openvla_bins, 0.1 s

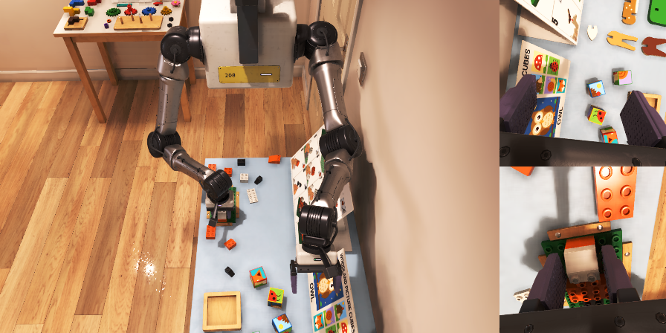R -101 167 1471, 2 64 77, -100 2 1, 42. L 164 297 1018, 2 96 28, -100 1 2, 94. Base. Camera 1285, -2 -64 -77

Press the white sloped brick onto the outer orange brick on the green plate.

128 128 128 128 128 128 120 128 128 128 128 128 128 255 128 128 128
